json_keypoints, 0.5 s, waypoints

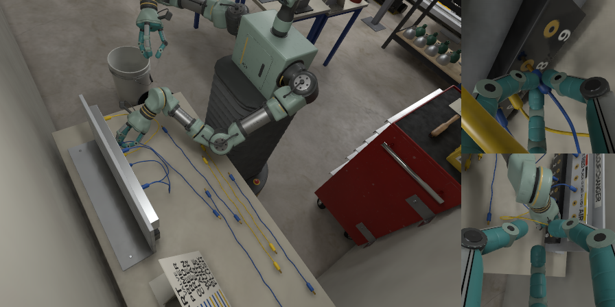R 450 -186 342, 31 72 -62, 95 -23 21, 26, tips 0 -21 146, 18 11 146, -18 11 146. L 652 -47 86, 73 4 -68, -29 -88 -37, 8, tips 0 14 147, 6 -4 144, -12 -9 146. Base. Camera 791 593 1018, -44 -35 -83, -81 55 20
{"right": {"points": [412.8, -272.8, 416.3, 428.2, -180.6, 337.6, 471.9, -191.1, 347.3], "thumb": [0.0, -21.0, 146.3], "index": [18.1, 10.6, 146.5], "middle": [-18.4, 10.6, 146.2]}, "left": {"points": [565.0, -52.4, 168.5, 648.4, -59.6, 81.4, 656.5, -34.9, 91.6], "thumb": [0.0, 13.7, 146.6], "index": [6.4, -3.7, 144.5], "middle": [-11.7, -9.1, 146.2]}, "base": [0.0, 0.0, 0.000]}

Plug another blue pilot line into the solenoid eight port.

{"right": {"points": [412.8, -272.7, 416.5, 428.0, -180.6, 337.6, 472.0, -191.2, 347.4], "thumb": [0.0, -20.9, 146.3], "index": [18.6, 11.1, 146.1], "middle": [-17.8, 10.0, 146.1]}, "left": {"points": [567.6, -51.8, 167.9, 652.1, -55.5, 82.2, 657.9, -37.9, 89.5], "thumb": [0.0, 10.3, 145.3], "index": [6.7, -4.0, 144.7], "middle": [-9.0, -5.0, 144.4]}, "base": [0.0, -0.2, 0.000]}
